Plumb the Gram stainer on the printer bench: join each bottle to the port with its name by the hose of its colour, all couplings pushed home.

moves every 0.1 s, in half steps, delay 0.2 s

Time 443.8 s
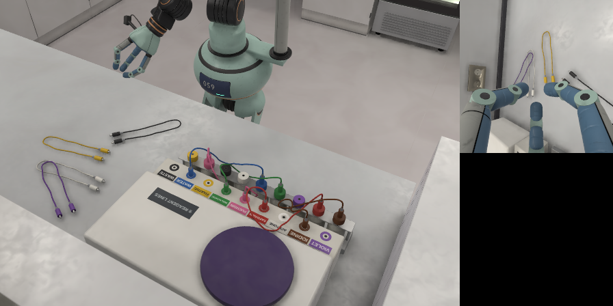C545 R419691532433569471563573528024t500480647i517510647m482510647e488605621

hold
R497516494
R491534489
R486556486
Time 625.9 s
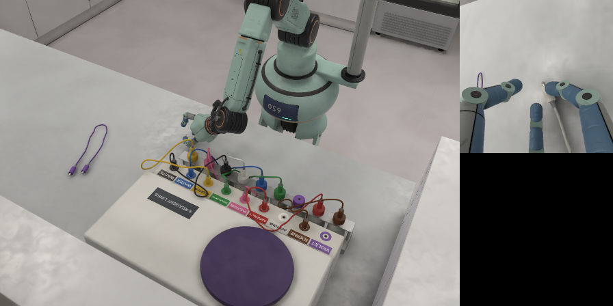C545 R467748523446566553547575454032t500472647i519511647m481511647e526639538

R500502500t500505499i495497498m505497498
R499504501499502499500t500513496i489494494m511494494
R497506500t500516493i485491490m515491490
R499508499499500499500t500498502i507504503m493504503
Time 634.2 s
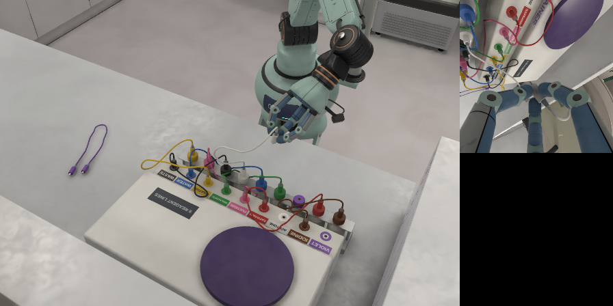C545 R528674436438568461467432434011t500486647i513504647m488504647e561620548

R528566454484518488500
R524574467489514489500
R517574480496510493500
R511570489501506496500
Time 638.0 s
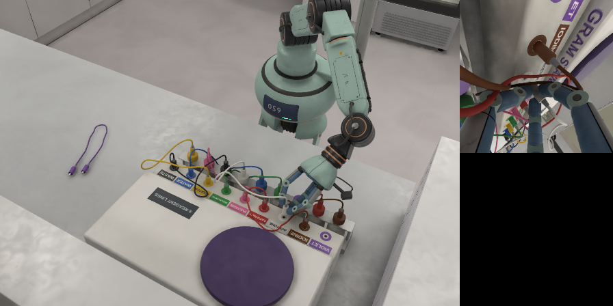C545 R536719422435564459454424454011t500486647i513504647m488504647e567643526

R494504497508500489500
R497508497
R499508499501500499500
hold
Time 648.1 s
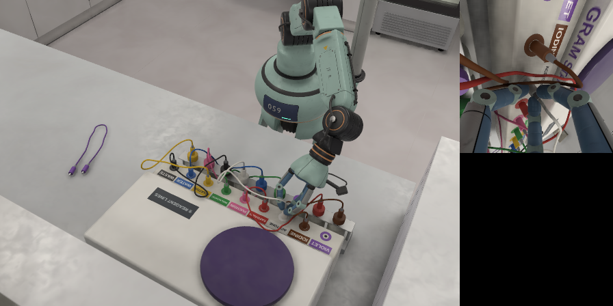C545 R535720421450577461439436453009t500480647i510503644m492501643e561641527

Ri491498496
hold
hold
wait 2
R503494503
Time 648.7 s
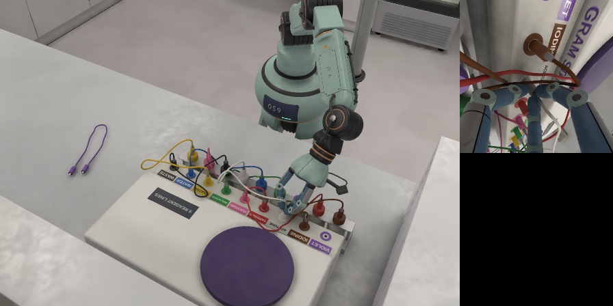C545 R535720421450577461439436453009t500480647i511502645m493501643e562641527

hold
hold
hold
R509488506i508509502m488511504
R516476512i510511502m486513504
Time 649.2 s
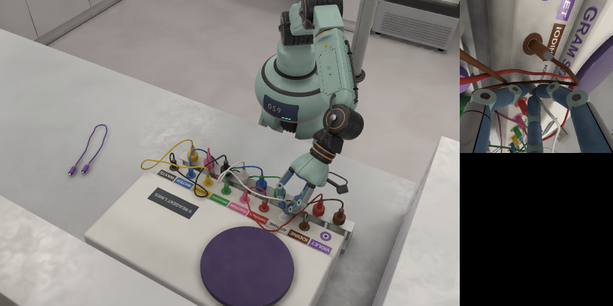C545 R535719421450577461439436453009t500480647i511502645m493501643e562641527

R524462521i511512502m485514504
R529450525i504504501m494504502
R530436526i500499500m501499500
R530430524i498497500
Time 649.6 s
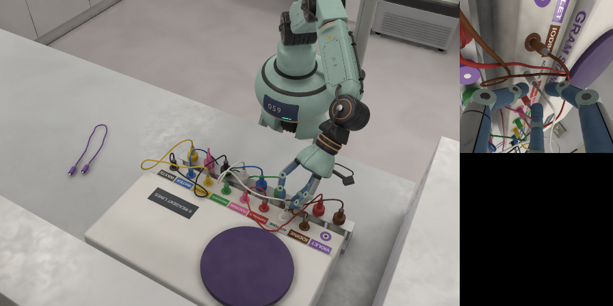C545 R539713425450577461439436453029t500480647i519512647m480513647e563637530

R519452515500504494500m503497499
R509478506496506487500
R501484504494510480500
R500480508491516475500
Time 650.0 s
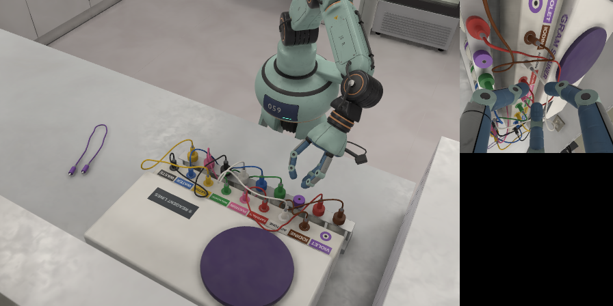C545 R544701429451578461436438454025t500480647i518510647m482511647e565630536

R500478511491518472500
R499478513491516472500
R496478513491516472500
R495478514491518472500
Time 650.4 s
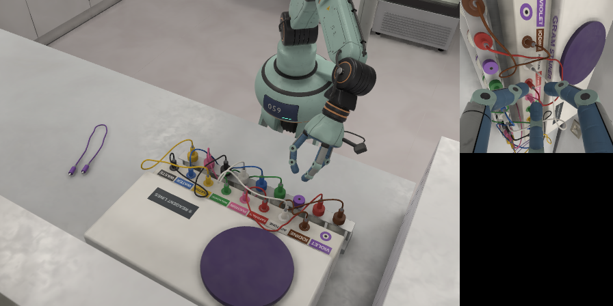C545 R545697431462584460421449466024t500480647i518510647m483510646e562627540

R490476516491518472500
R490474516491518472500
R488476519491518472500
R486476523491518472500
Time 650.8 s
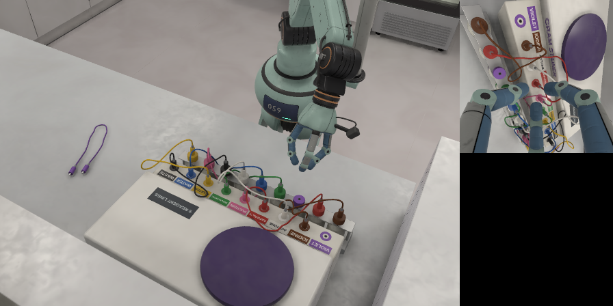C545 R543692434475587458408465481024t500480647i518510647m483510646e558622545

R483472523493520473500
R481472526493520473500
R478474529493520473500
R472474532493522476500
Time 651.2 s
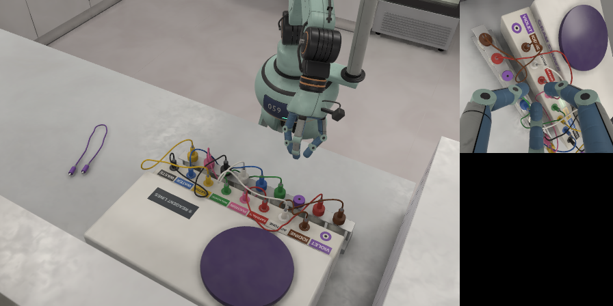C545 R541686439487589455401484497024t500480647i518510647m483510646e555618551

R465476533494524477500
R459478533494524477500
R454482533494524477500
R450486538494526477500
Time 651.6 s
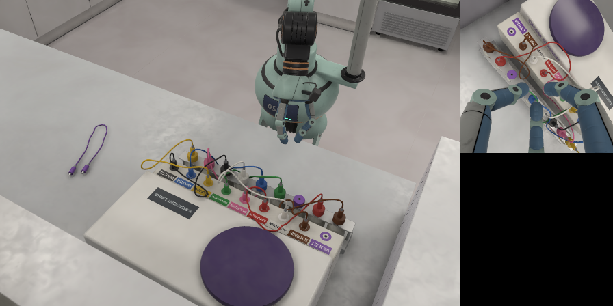C545 R534680446495587452401503515024t500480647i518510647m483510646e552613560

R443490539494526480500
R438492541495526482500
R436494541494528483500
R431496542494530483500
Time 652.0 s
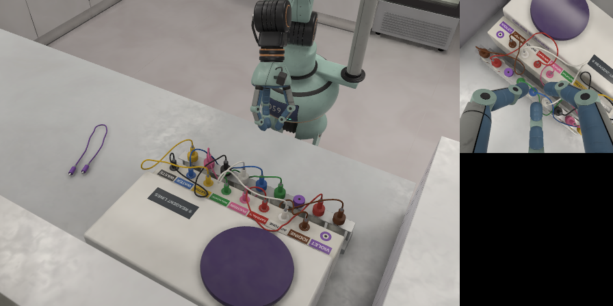C545 R522677454500585448408520533024t500480647i518510647m483510646e549610567

R427498544496530485500
R423500545496530485500
R420502545494530486500
R419506546496532487500
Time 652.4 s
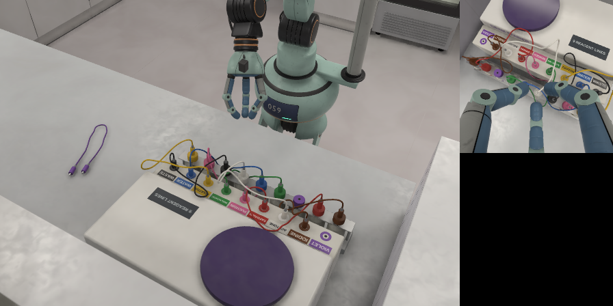C545 R507677463499583444421533551024t500480647i518510647m483510646e547608573

R419508544496532487500
R416508541494530489500
R413514538494530489500
R410520538496532487500
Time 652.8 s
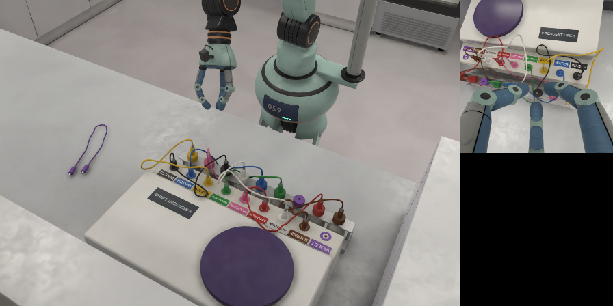C545 R489678473494581441439543566024t500480647i518510647m483510646e544608577

R409522537494532489500
R407522535494530489500
R407528532494528489500
R406536528494528489500
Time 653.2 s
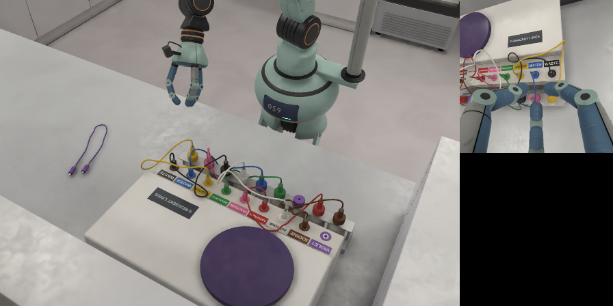C545 R468682481488579440460552576024t500480647i518510647m483510646e538609576

R408538523493526490500
R410540521494526492500
R408544523494524492500
R408548523494522492500
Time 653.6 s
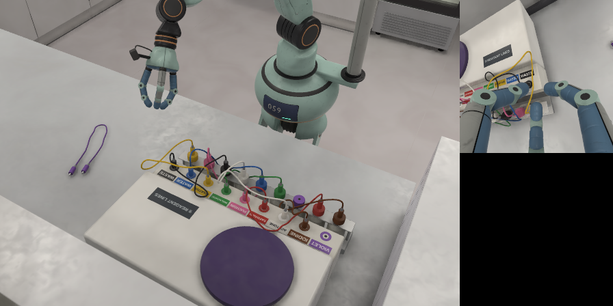C545 R448689487483577439481558579024t500480647i518510647m483510646e528614573

R408554517493520493500
R410556513491518494500
R412558513491518494500
R415560513491518494500
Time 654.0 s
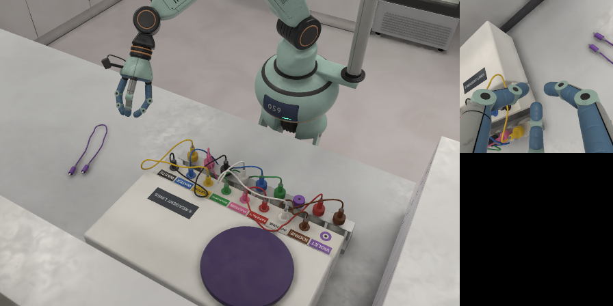C545 R427700491478576439498562578024t500480647i518510647m483510646e514622570

R414560508490518496500
R414560506489518497500
R415566501489518497500
R421572498487516496500
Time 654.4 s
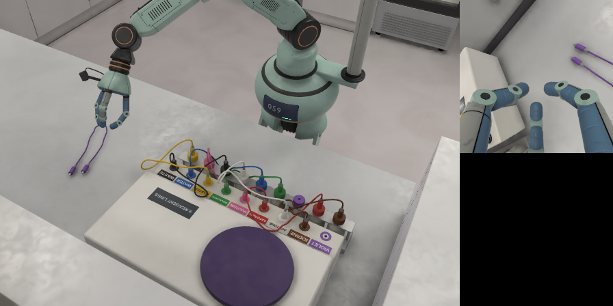C545 R408713493473573437511567573024t500480647i518510647m483510646e500635568

R433582491486516495500
R445586485487514493500
R460588484489510495500
R472584486493508496500
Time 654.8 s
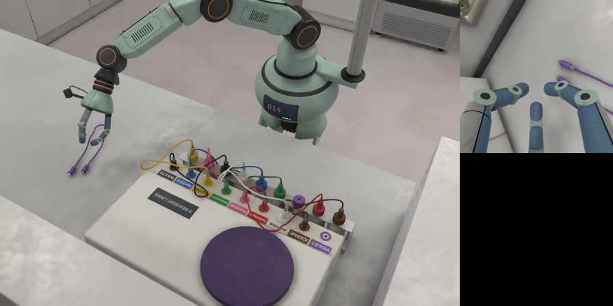C545 R392730492469569434523573565024t500480647i518510647m483510646e487653566

R486566492496504496500
R497542497
R501520499
R501506499
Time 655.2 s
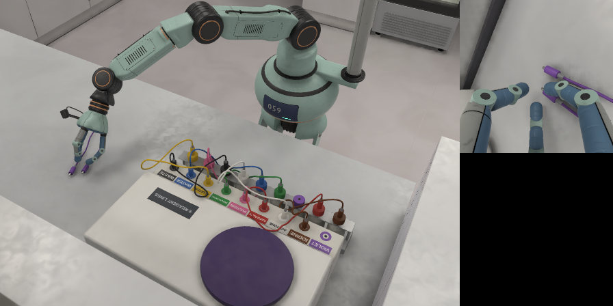C545 R387746490469567432528574561024t500480647i518510647m483510646e480670564

hold
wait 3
R500502500
R499504499
R499502499
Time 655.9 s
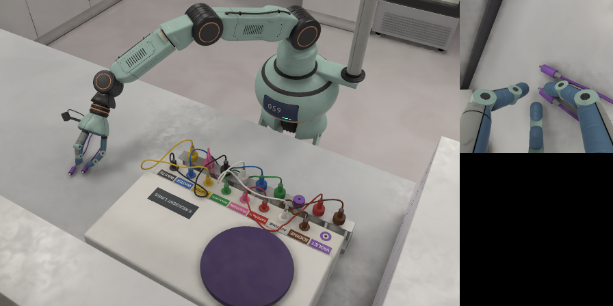C545 R387747490469567432528575560024t500480647i518510647m483510646e480672564

hold
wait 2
R500502500
hold
R503506500
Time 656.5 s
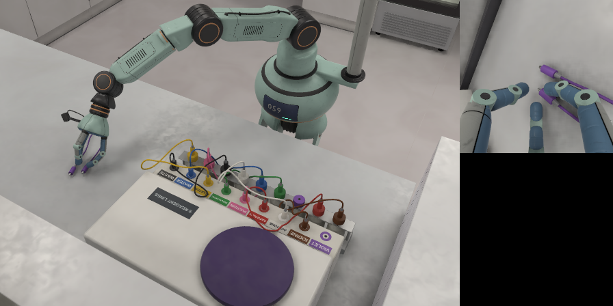C545 R387748490469567432528575560024t500480647i518510647m483510646e480672564

R504510501
R504510501
R503512500
R500512500
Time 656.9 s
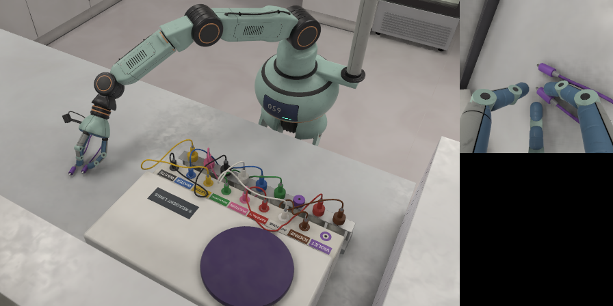C545 R387750490469567432528575560024t500480647i518510647m483510646e480673564

R501512501
R501510501
R501510501
R500506500
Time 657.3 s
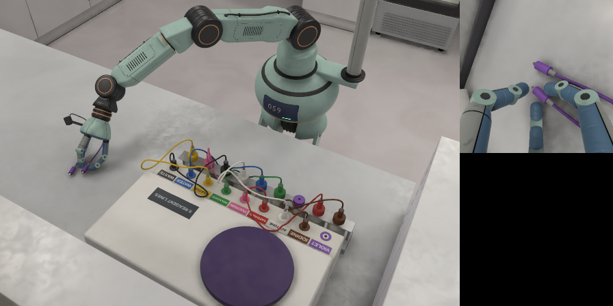C545 R388752490469567432528574560024t500480647i518510647m483510646e480674564

R500504500
hold
Ri499502500m500501500
hold
Ri493498501m506498501
hold
Ri495499501
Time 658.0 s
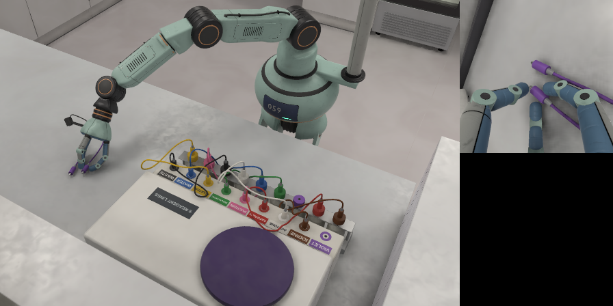C545 R388753490469567432528575560023t500480647i517509646m483509646e480674564

Ri499502501m501501501
Ri500503501m501502500
Ri501504501
Rm500502500
Ri502504501
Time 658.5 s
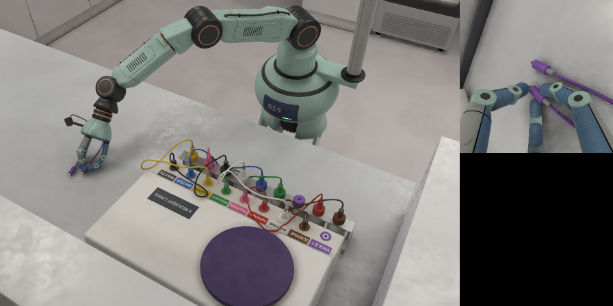C545 R388753490469567432528575560018t500480647i513507648m486507648e480674564

Rm499502501
Ri503504502
Ri504504502m498502501
R500504500500502500500
Ri504504502m497503501
R499504499500500500500i505504502
Rm496503502
Ri506504502m496503502
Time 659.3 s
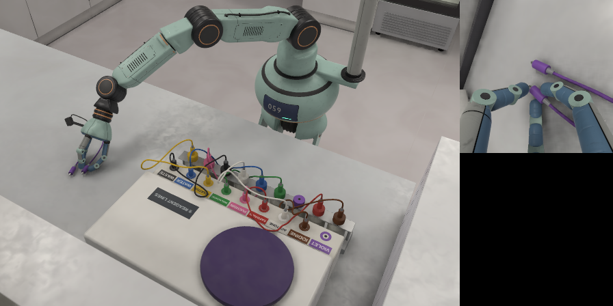C545 R388753490468566432528575560019t500480647i514507648m485507648e480674563

hold
hold
Rt500506500i490496497m509496497
Ri486495494m513494494
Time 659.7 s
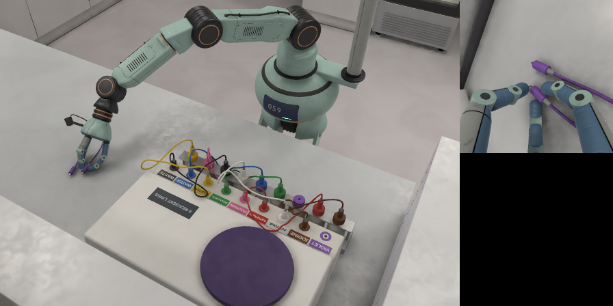C545 R388753490468566432528575560021t500480647i516507649m484508648e480674564

Ri487495494
Ri491499496m510498495
Rt500501500
Rm509500496
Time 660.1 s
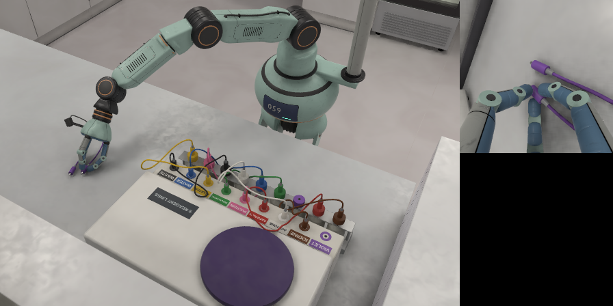C545 R388753490468566432528575560011t500486647i512504647m487504647e480674563

hold
hold
hold
R501496501
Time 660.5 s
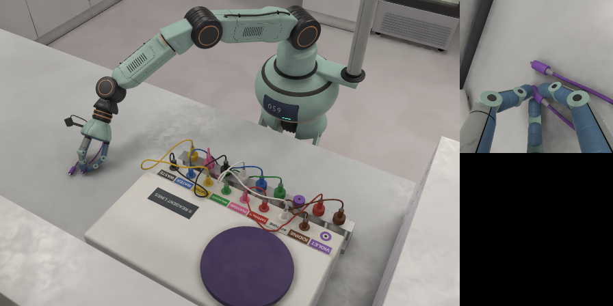C545 R388753490468566432528575560011t500486647i513504647m487504647e480674563

R501488501
R501476501
R504464504
R513442518501500501500
R523428534504500501500
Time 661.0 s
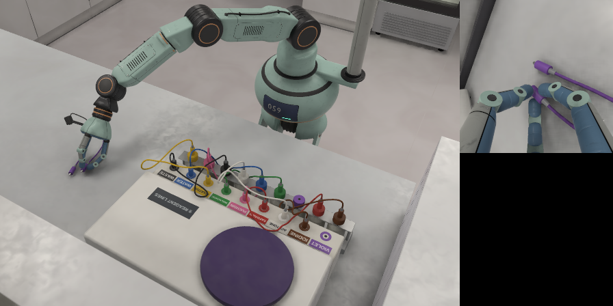C545 R388751490468566432528575560011t500486647i513504647m487504647e480672564

R535428550507500498500
R545442560510502496500
R549454567513502493500
R552462573514500491500
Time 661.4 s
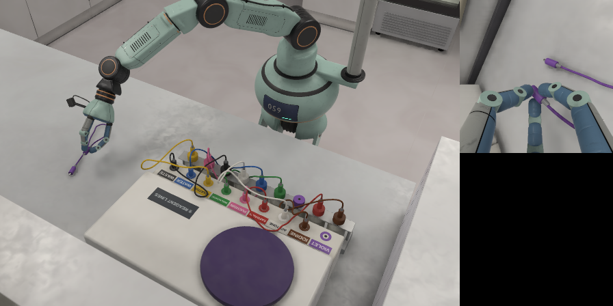C545 R392737497468568434528573562011t500486647i512505647m487504647e485656567

R555468573514500494500
R555470573514500494500
R555474573514500491500
R556478571514500491500
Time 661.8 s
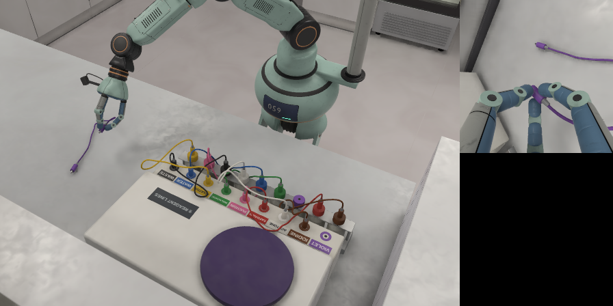C545 R404728513469575441532567567011t500486647i512505647m487504647e494638574

R558480573513500493500
R559480571514502494500
R559482571514502494500
R562482571513500493500
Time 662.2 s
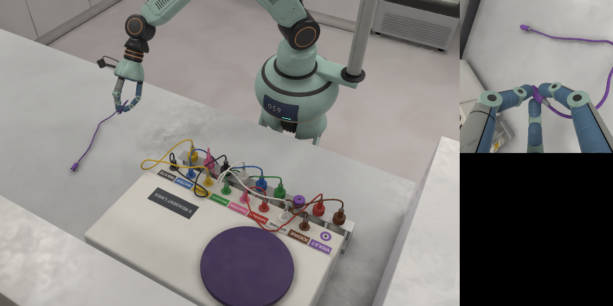C545 R416723529473581448535559573011t500486647i513504647m488505647e504625580

R566484570514498494500
R572486561513496496500
R579482551514494497500
R581480540515492496500
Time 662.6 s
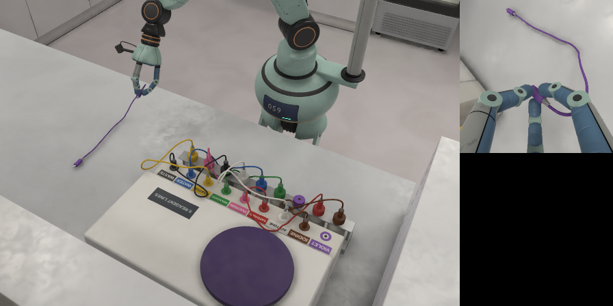C545 R430719545475586456537551578011t500486647i513504647m488505647e516616586

R585482530515488496500
R588486521517484497500
R595486509516480498500
R598484494514476500500
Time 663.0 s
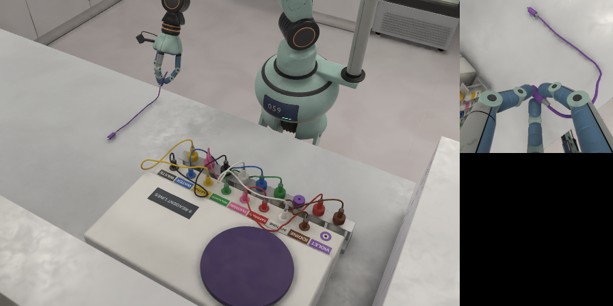C545 R447715554479590463533542584011t500486647i512505647m488505647e531608589

R599486484514472500500
R594488477513468501500
R589488475511466503500
R584488473511466503500
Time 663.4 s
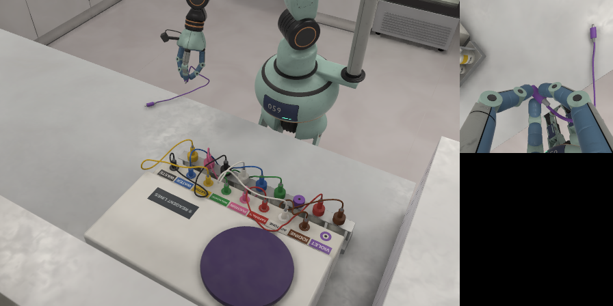C545 R469712554483594470518533593011t500486647i512505647m488505647e548604592

R580490472510466504500
R575490472509466503500
R569492472507468504500
R565496474507468504500
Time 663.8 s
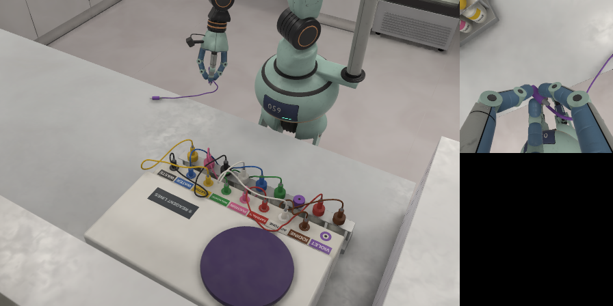C545 R487709548487596474492525597011t500486647i512505647m488505647e561602597

R563496475506466503500
R560496475504466504500
R558494475503466506500
R555494472504466504500
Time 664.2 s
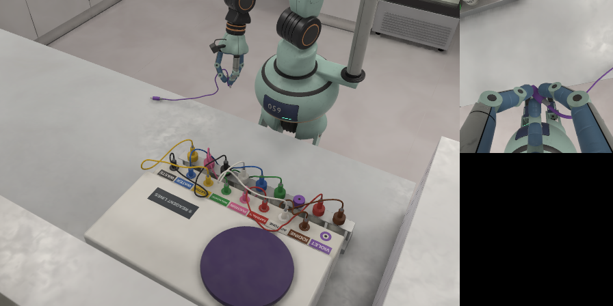C545 R502708543489597477468519593011t500486647i512505647m488505647e568602603

R555494469504466504500
R552494467503466506500
R550496468503466506500
R550496468501468504500
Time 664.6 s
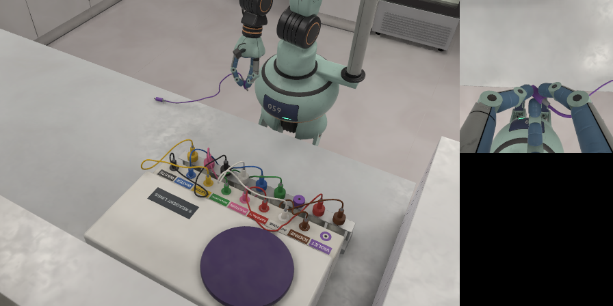C545 R515707537491597478444513582011t500486647i512505647m488505647e569602609

R552494467501468504500
R553494468503466506500
R555494467503466506500
R553496465503466506500
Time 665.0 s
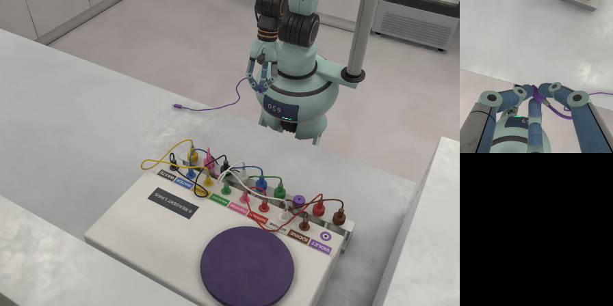C545 R526706530491597477425509566011t500486647i512505647m488505647e566602612

R553496465503466506500
R553496465502468507500
R553494462502468507500
R553494462500466506500
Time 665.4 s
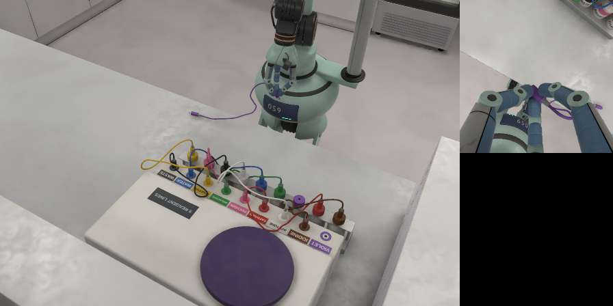C545 R538705522492597478410502544011t500486647i512505647m488505647e561602610

R553494460499466507500
R556494457499468510500
R559494454499468510500
R560494452499468510500
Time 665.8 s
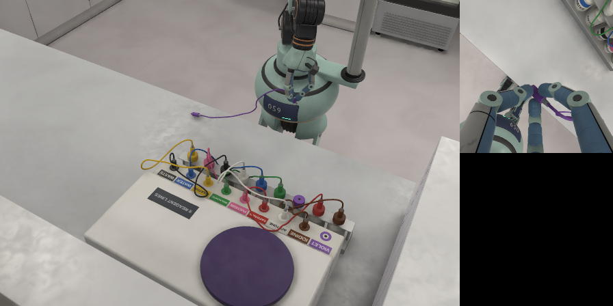C545 R550703514491597477402496520011t500486647i512505647m488505647e557602605

R559494451497468511500
R560492447496468513500
R561492440495470514500
R560492435493472516500
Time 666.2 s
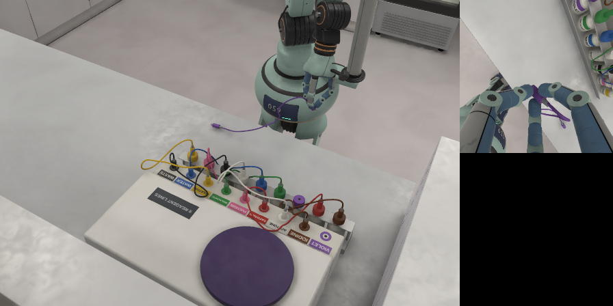C545 R563702503488596474401487496011t500486647i512505647m488505647e557602596

R558490431492472517500
R553488426489474517500
R540488419488478519500
R526488413486482520500
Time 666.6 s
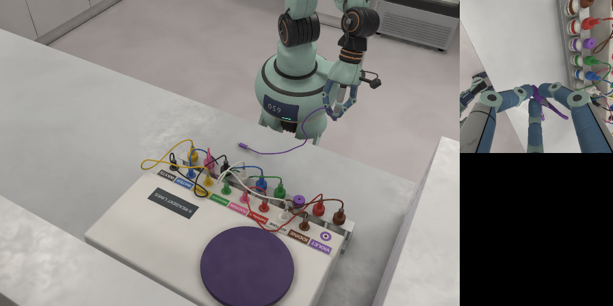C545 R576700489483593466407474475011t500486647i512505647m488505647e560604584

R499488412485488521500
R470488416485494521500
R448490424488500519500
R433492432489506517500
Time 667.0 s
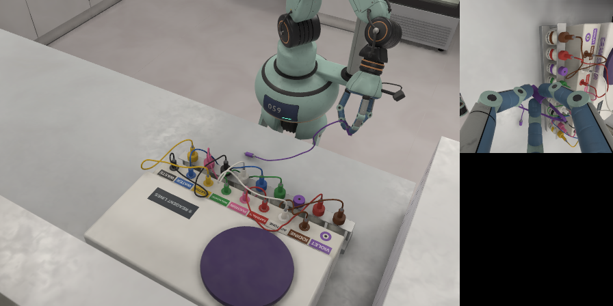C545 R581697470474586456416458466011t500486647i512505647m488505647e566608571

R426498436490508519500
R426508439493506518500
R430524443497504520500
R433540449500504520500
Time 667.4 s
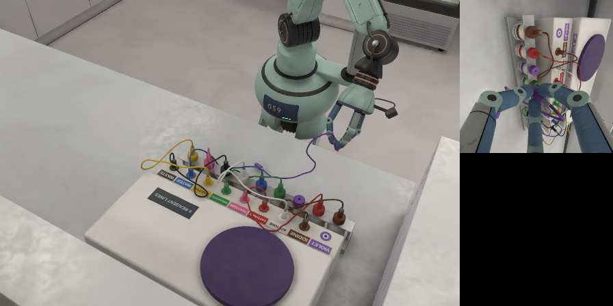C545 R568695454462578450422444472011t500486647i512505647m488505647e567612561

R443560458505504518500
R453574468507502515500
R464580479510500513500
R477578489510500510500
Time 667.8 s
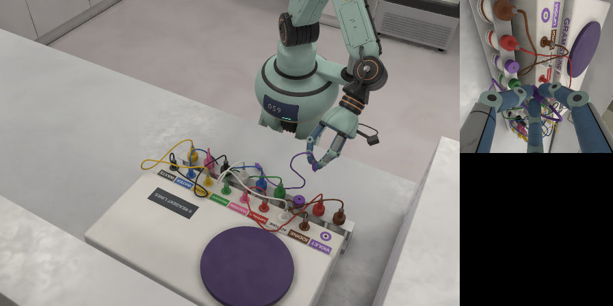C545 R554704443450573453430434473011t500486647i512505647m488505647e567620548

R489560495507500507500
R496538499506500503500
R500518500
R500506500
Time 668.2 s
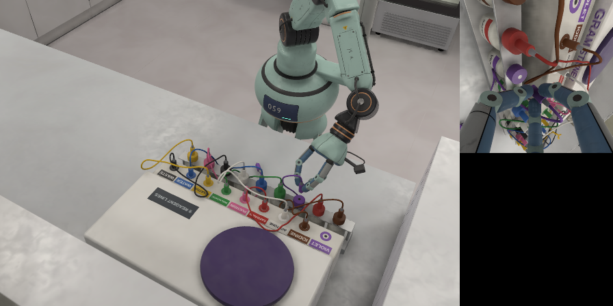C545 R548720439445572458435431468011t500486647i512505647m488505647e568629538

hold
hold
hold
hold
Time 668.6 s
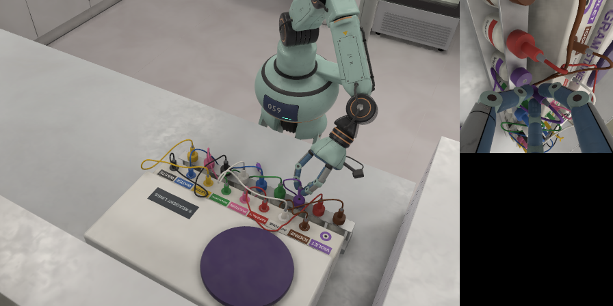C545 R548722439445572459435432467011t500486647i512505647m488505646e568630537

R500504500499500504500
R503508500499500510500
R504510499499500510500
R501510499
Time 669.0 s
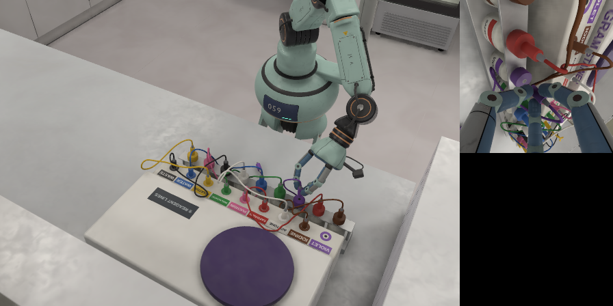C545 R548722439444571458436431468011t500486647i512505647m488505646e568630537

R500508500
hold
R500504500
hold
